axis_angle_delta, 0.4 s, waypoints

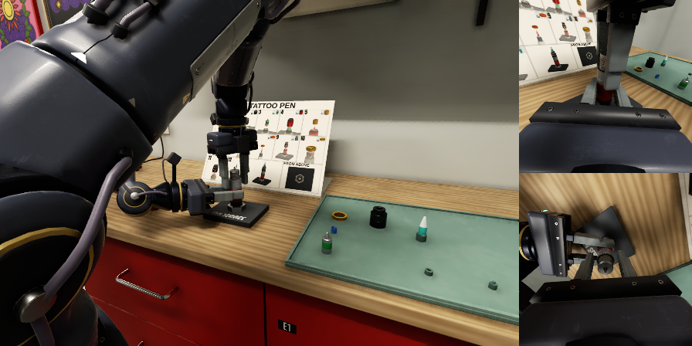R 542 -97 89, 0 0 -100, 89 -46 0, 44. L 543 -99 61, 73 -68 -9, -68 -73 0, 29. Base. Camera 16 -403 288, 87 40 -29, 41 -91 -3

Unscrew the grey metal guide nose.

right position: 0.0 0.0 0.0; rotation: 0.05 -1.00 0.03 0.4; gripper: 0.4
left position: 0.0 0.0 0.0; rotation: 0.12 0.99 0.00 0.1; gripper: 0.0
base: 0.0 0.0 0.0
